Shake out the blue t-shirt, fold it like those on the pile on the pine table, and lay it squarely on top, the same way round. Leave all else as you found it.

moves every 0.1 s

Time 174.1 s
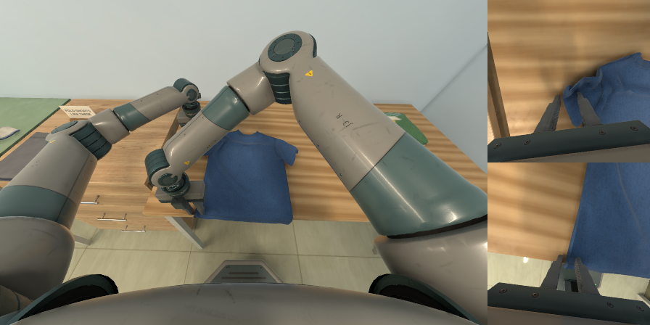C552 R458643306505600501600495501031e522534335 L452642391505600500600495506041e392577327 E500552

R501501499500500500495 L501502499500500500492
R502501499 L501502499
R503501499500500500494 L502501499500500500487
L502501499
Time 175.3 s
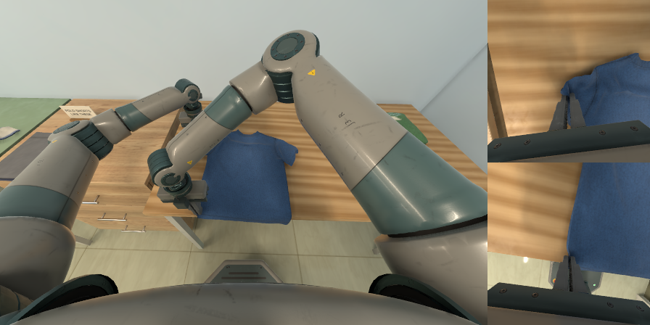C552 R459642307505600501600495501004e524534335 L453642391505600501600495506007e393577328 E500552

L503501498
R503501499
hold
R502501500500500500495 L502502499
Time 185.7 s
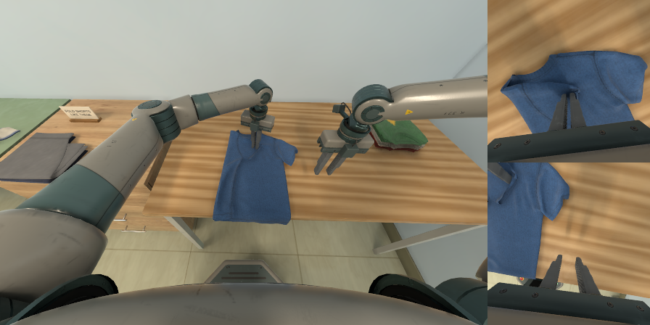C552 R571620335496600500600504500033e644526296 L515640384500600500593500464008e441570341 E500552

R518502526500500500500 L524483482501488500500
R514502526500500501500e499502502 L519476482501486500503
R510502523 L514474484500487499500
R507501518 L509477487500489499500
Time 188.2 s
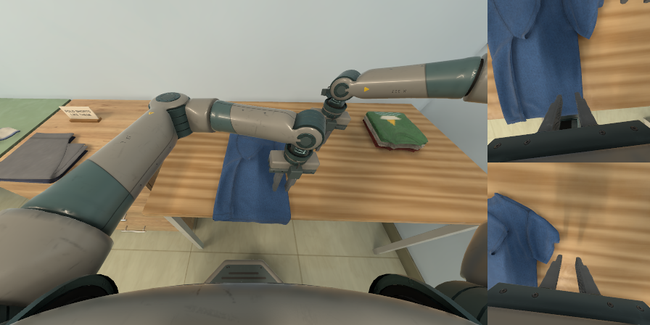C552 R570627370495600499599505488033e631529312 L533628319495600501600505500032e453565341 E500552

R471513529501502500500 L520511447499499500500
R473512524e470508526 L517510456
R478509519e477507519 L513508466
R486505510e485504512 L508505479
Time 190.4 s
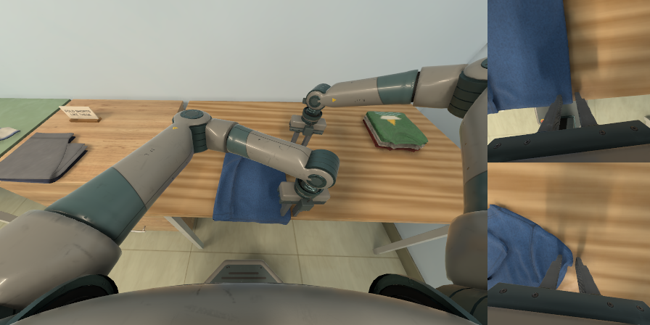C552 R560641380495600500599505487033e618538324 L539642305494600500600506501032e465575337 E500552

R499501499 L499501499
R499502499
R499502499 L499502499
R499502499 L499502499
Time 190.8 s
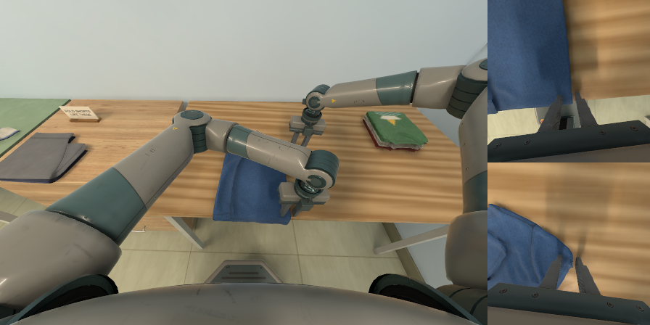C552 R560642380495600500599505487033e618538324 L539642305494600500600506501032e465575337 E500552

L499503499
R499501499500500500495 L499503499500500500495
R498501499 L498503499
R498501499500500500494 L497503499500500500491
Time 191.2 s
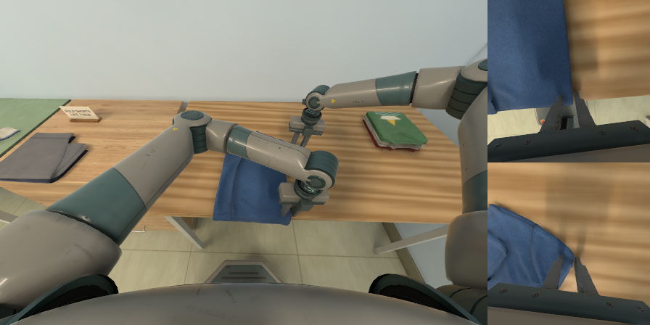C552 R560642380494600501599506487029e618538325 L539643305495600500600505501028e465575337 E500552

R498501499 L497502499
R498502499500500499490 L497502499500500500490
L497501499
R498501499500500499497 L497502499500500499497
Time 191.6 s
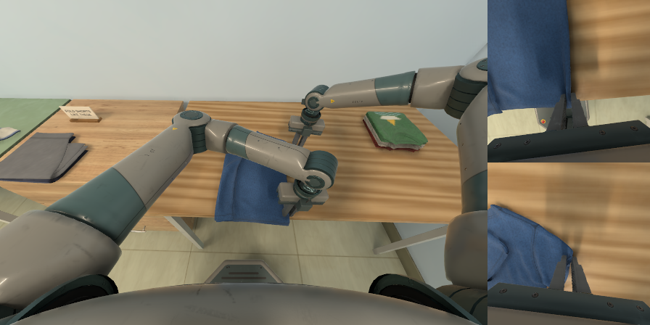C552 R559642380495600501599505487011e617538325 L538643305494600500600506501010e464575337 E500552

R498501499
R498501499499500500496 L497501499500500499497
R497501499 L497501499
L497501499
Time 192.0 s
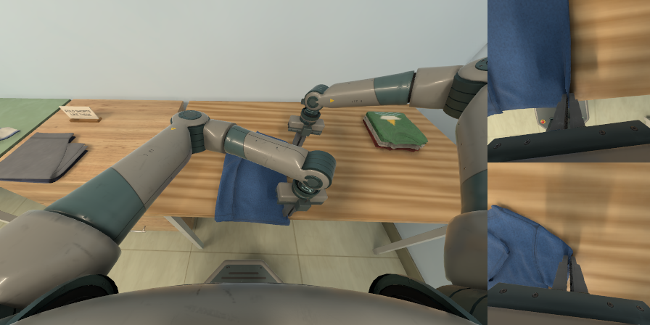C552 R559642380494600500599506487006e617538325 L538642305495600500600505501006e463575337 E500552

R497502499 L497501499
R497501499
L497501499
hold
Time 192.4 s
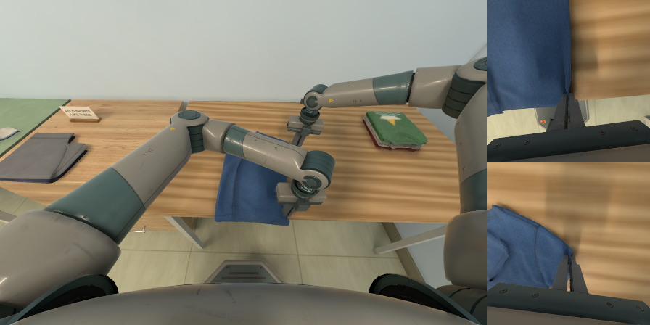C552 R558642380495600500599505487006e617539326 L537642305495600500600505501006e463576337 E500552

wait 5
R498500499
R498495499500500499500 L498499500500500499500
R497489499500499498500 L498496500500501498500
R495483499500499497500 L497493499500501496495
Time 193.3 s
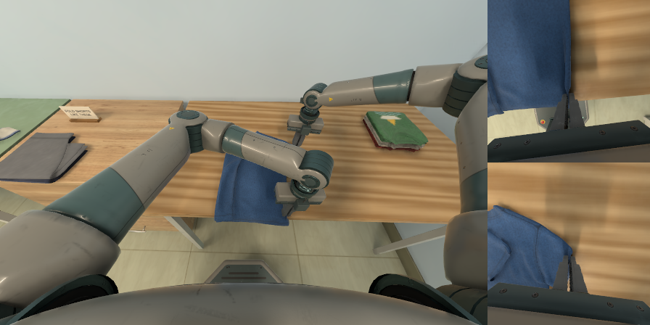C552 R558641380496600500599504487005e616538325 L537642305496600500600504500005e462575337 E500552

R493478499500498496500 L496489499500501495500
R490475498500498495495 L494487499500500493500
R486473499500498495500 L493486499500501493500
R481472500500498494500 L490487500500501492500
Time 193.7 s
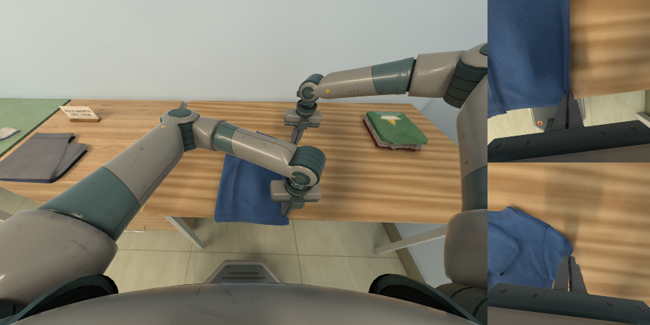C552 R556634380500600500599500489004e613533327 L536639305503600500600497500003e457575338 E500552

R476472501500498494500 L488486499500501492500
R471472501500498494500e467481513 L485486500500501492500
R465473500499498494500 L483486499500501491500
R460474501499497493500 L480487500500501491500
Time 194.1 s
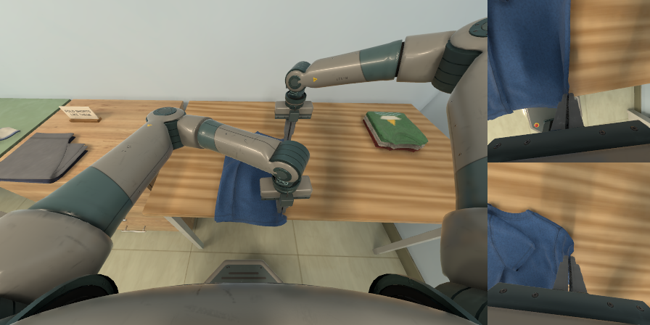C552 R546624381507600500599493491004e604527330 L531634305513599501599487498003e447575339 E500552

R455477501499497493500 L477489500500501491500
R450482501500497493500 L475491500500501491500
R447486501500497493500 L474492500500501490500
R446491501500497493500e437497515 L473495500500501490500
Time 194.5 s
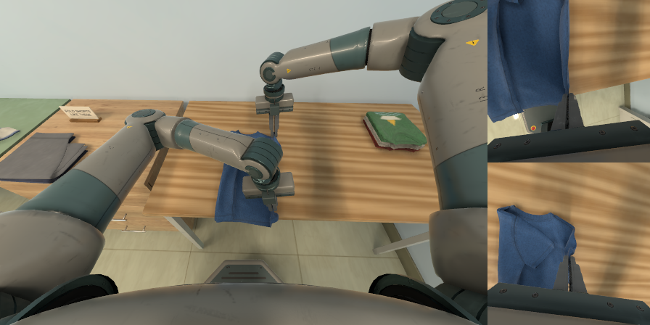C552 R530619381515599499599485495004e588523335 L523631305524597500597476497003e433576339 E500552

R446496502500497493500 L472497500500501490500
R447501502500497493500 L473500500500501490500
R450507501500497493500 L475502500500501490500
R454512501500497493500 L478505500500501490500
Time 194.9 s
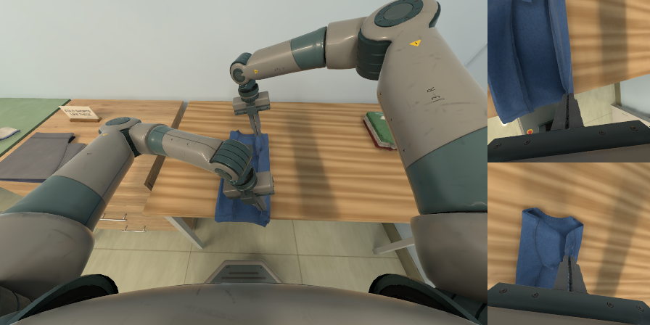C552 R513619382523597499597477498004e568524339 L515631305535594500594465496003e416580335 E500552

R459516501501497494500 L480506500500501491500
R465519501501498494500 L483508500500501491500
R470520501501498495500 L485509500501501492500
R477522500500498495500 L488510499501501492500
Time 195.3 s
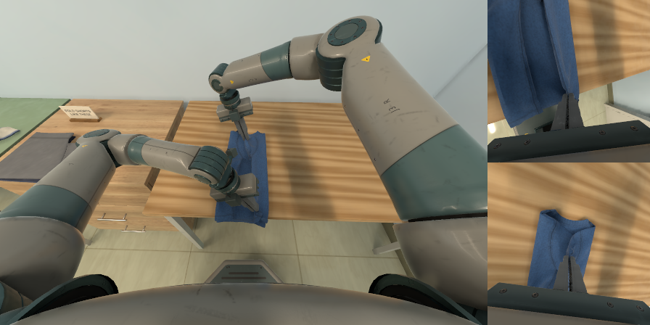C552 R502626383530595500595470500004e551530340 L510634306544590500590456495003e401585329 E500552

R482522500500498495500 L491510499501501493500
R487523499500498495500 L494511499500501493500
R490521500500498495500 L496510499500500494500
R495520499500498496500 L497510499500500494500
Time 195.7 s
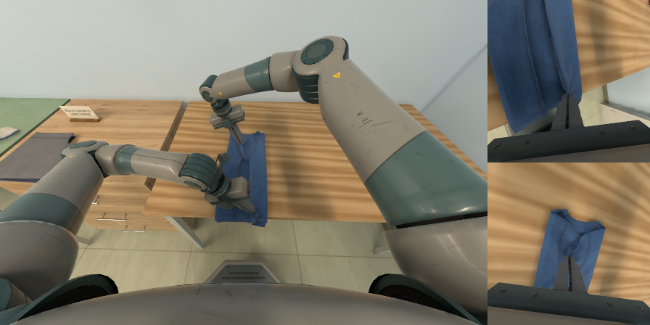C552 R497633383535593500593465503004e541537340 L507638306551586500586449494003e392590322 E500552

R497517499500498497500 L499508499500500495500
R499512499
R500505499501499499500 L501502499
L501500499500500499500
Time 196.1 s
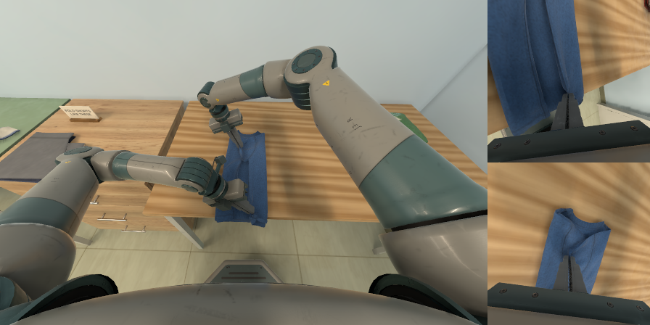C552 R496637383538593501593462504004e537541340 L507639306554584500584446494003e388592319 E500552

hold
R501499499500500500500
hold
hold
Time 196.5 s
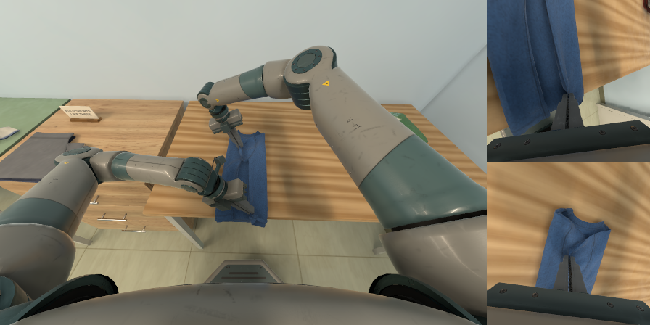C552 R496637383538593501593462504004e537541340 L507639306554584500584446494003e387593318 E500552

hold
R502499499
R503499499 L503500499
hold
R503499499
hold
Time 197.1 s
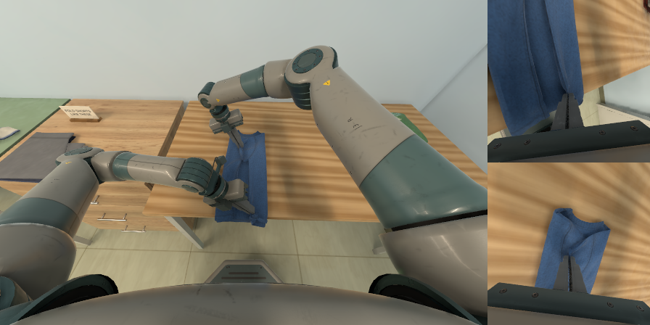C552 R497637383538593501593462504004e538541340 L507640306554584500584446494003e388593319 E500552

hold
L501499499
hold
R503499499 L502499499
R507500499e500499500 L504499499e503497503
R510500499 L507499499
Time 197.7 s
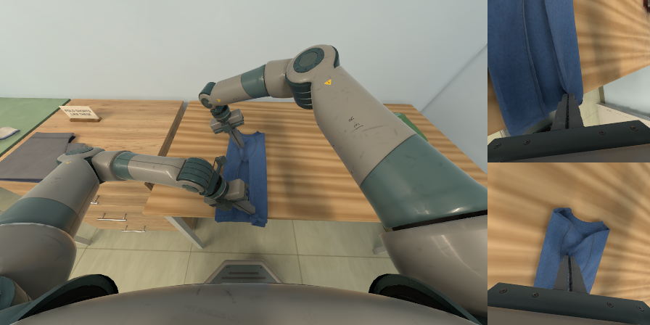C552 R498637383538593501593462504004e538541340 L508639306554584500584446494003e388593319 E500552

R513500499 L509499499
R513500499 L510500499
R513500499 L509500499
R511500499 L507500499
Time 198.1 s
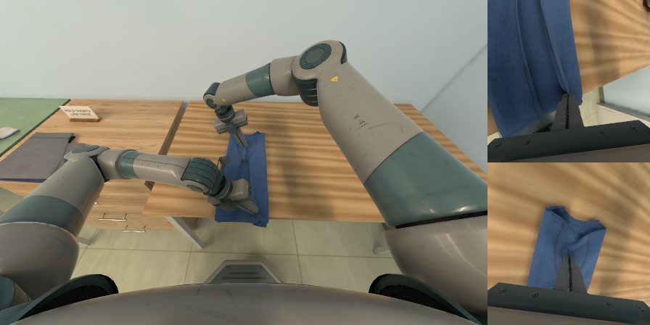C552 R502638383537593501593463504004e541539340 L510640306554584500584446494003e391593321 E500552

hold
hold
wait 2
R497499499 L500499499
R492499499 L498499499
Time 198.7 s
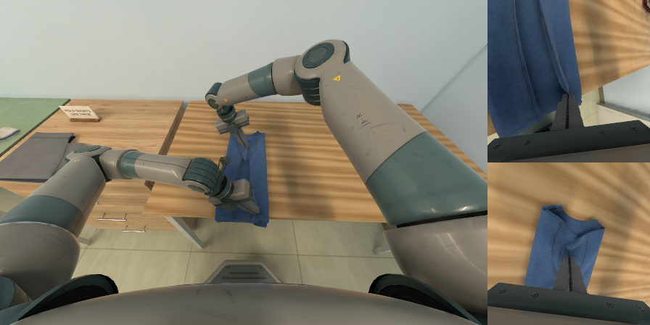C552 R503638383538593501593462504004e543539341 L511640306554584500584446494003e392593321 E500552

R488498498 L497499498
R487498498500500500510 L497499498500500500510
R490498499500500500508 L499500498500500500509
R495498499 L500500499
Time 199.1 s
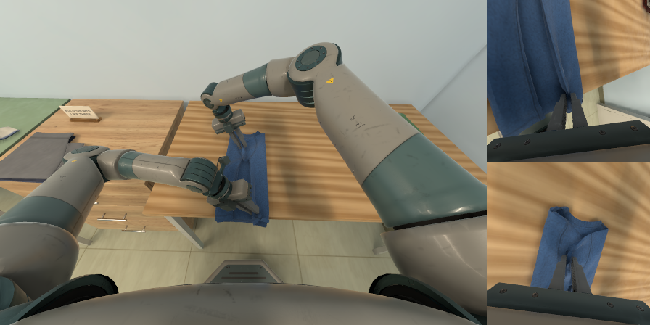C552 R499638383538593500593462504013e539540340 L510639306554584500584446494012e391593320 E500552

hold
R501499499500500500506 L501499499501500500506
hold
hold
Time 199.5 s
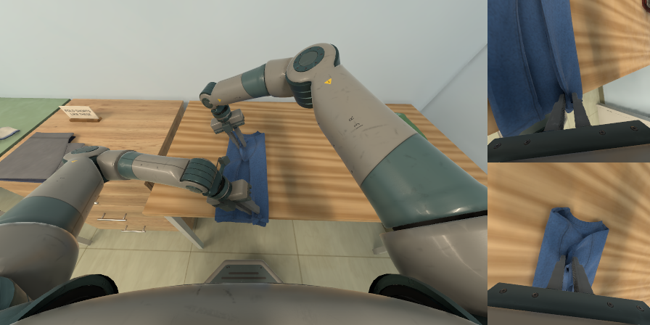C552 R498637383538593500592462504018e538540340 L510639306554584500584446494018e391593320 E500552

L500499499
L500499499500500501500
R499499499500500501500 L499498497500500502500
R496499499500500503500 L498498495500500504500
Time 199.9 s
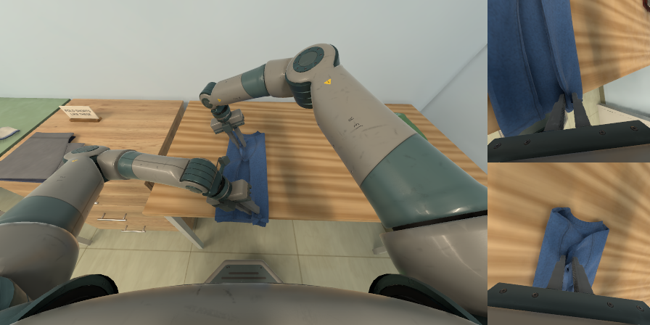C552 R498637383538593500593462504018e538540340 L510639305554584500584447494018e391593321 E500552

R492498499500501506500 L496498491500499508500
R488498499500501508500 L494499487500499511500
R485496499500501510500 L492499482499499514500
R483495499501501512500 L490499479499498516500
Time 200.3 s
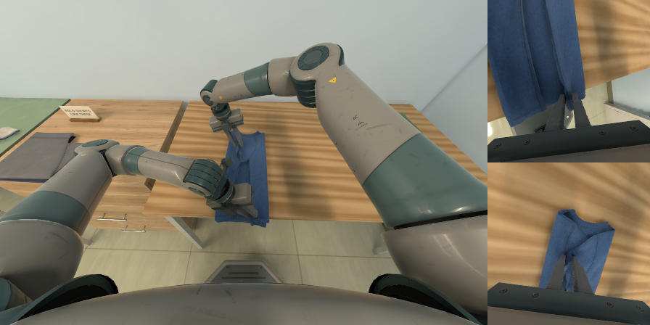C552 R494637383529596500596471503018e540540340 L507639301543590500590457495018e397591325 E500552

R482490500501501513500 L487495478499498517500
R485485501500501514503 L485489480500498519503
R490476503500501514500 L482479486500498520500e542464527
R498469506500501514505 L479470492500498521503
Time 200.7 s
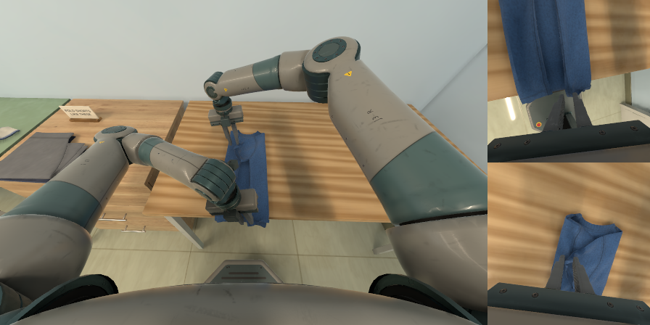C552 R489632384515599500599485502024e546538341 L502635296524597501597476498024e411585332 E500552

R508461509500501514500 L477462499500498521500
R515459511500501513500 L477459504499498520500
R515468509500501510500 L483468504499499515500
hold
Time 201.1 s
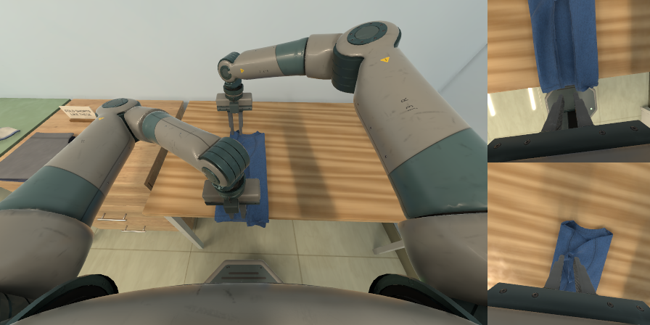C552 R492620387501600500600499501024e559532341 L495624297504600500600496499024e420568339 E500552

hold
hold
hold
hold
L501499499
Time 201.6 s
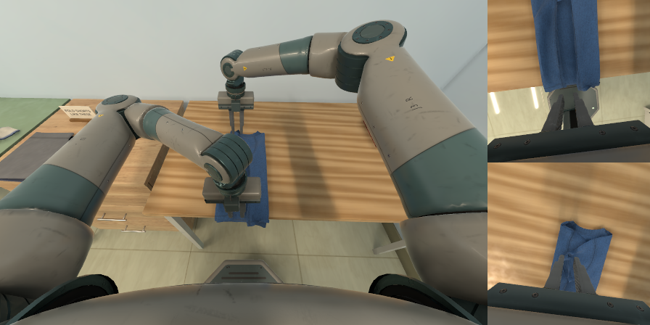C552 R493620388500600500600500500024e561531341 L494623297503600500600497499024e422566340 E500552

R502499499500501500500 L500499501
R505499501500504500500 L496498507501503500500
R511499503500508500503 L492497516501507499503
R518500505500514501500 L486496528501512499500
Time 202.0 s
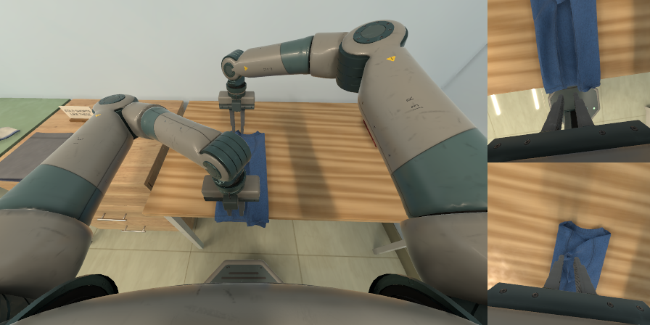C552 R494620388500600500600500497027e562531341 L493623299503600501600497496027e419565339 E500552

R523500507499518501500e514499499 L482495537501516499500
R526500508499522502500 L479495544501519499500
R527500509499523502503 L480495546501520499500
R527501509499523502500 L481496548501520499500
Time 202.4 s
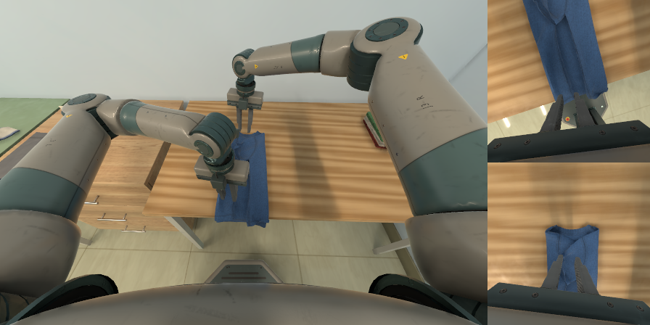C552 R502620391498600499597502475030e568530340 L487621312504600500597496477027e404563335 E500552

R526502509499523502500 L483496548502520499504
R524502508499523501500 L484497549502521499500
R522503508499523501503 L486497549502521499504
R520502507500523501500 L488498549502521499500
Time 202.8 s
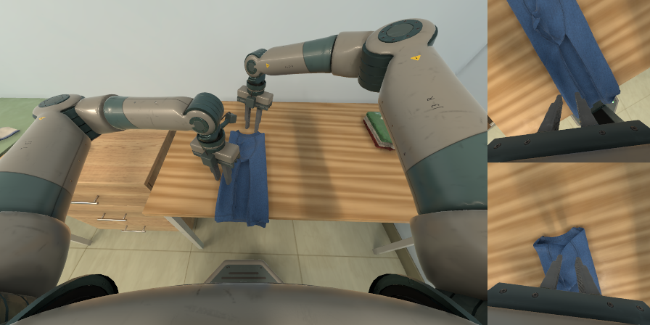C552 R510621394496600499587503451033e574531340 L482621328506600500589495455032e394561331 E500552

R519503508500523502500 L490498549502521499500
R517503507500524502500 L493498550502521499500
R514503507499523502500 L495499550502521500503
R512503507499523502500 L497499551503521500500
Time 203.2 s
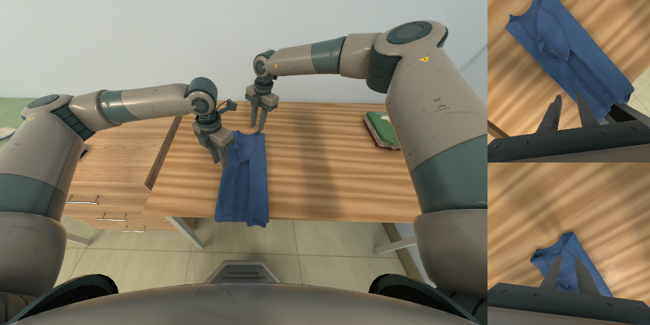C552 R515622397494600500571504429033e578531339 L479620345507600500576494435035e391561330 E500552

R511503507499521502504 L499500551504522500500
R510504506500521502500e503502500 L501502551504522499500
R509504505500520502500 L502503551504523499500
R508505505500521501500 L502505552505523499500
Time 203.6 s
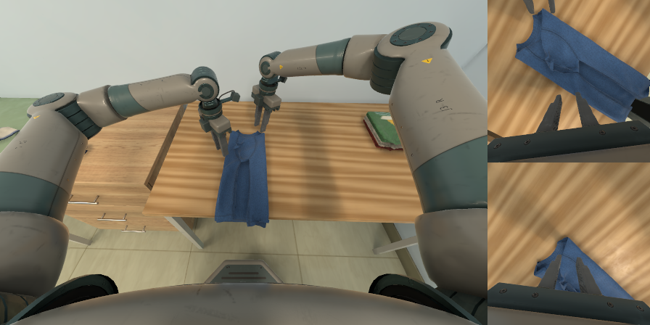C552 R519624399492600500551505414037e580531339 L479621362508600501558496418035e394560331 E500552

R507505506500520502500 L503507553505523499504e518500508
R508507506499521502500 L504509554505523499500
R507507506499520502503 L505510554505523499500
R506508505500521502500 L507511554505523500500
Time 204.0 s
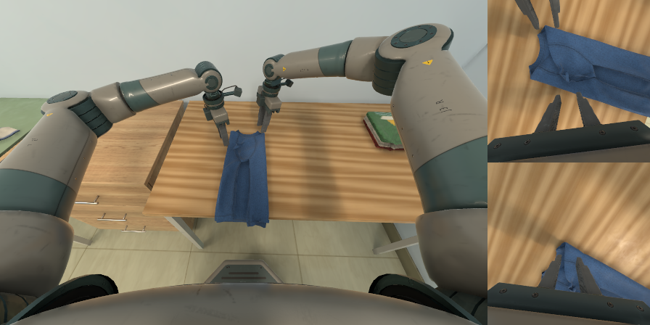C552 R521626401490599502533505406037e581532339 L480623377509600502537499407039e400561334 E500552

R505507505500520502503 L509512554505523500500
R504508504500520502500 L511513554505523500500
R504508504500520502500 L512513553505522499503
R502507503500517501500 L511512545505519499500
